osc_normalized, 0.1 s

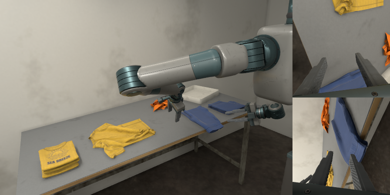R 376 -43 81, 84 44 -33, -34 -5 -94, 40. L 495 287 141, 49 -25 -83, 86 3 50, 70. Base. Camera -430 899 665, 85 -40 -34, -45 -89 -8

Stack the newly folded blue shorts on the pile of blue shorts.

[-0.007, -0.024, -0.008, 0.004, 0.010, -0.024, 0.37, 0.000, 0.000, 0.000, 0.000, 0.000, 0.000, -0.09, 0.000, 0.000, 0.000]
